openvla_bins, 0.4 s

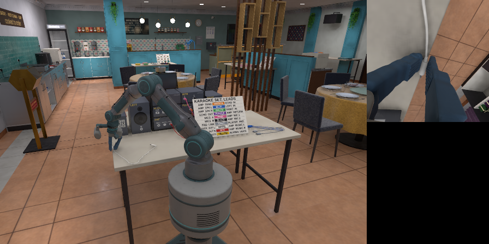R -486 180 1501, -17 90 41, -92 0 -39, 13. Base. Camera 1511, -1 -93 -36

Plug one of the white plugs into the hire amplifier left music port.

128 129 129 158 132 119 33 128 128 128
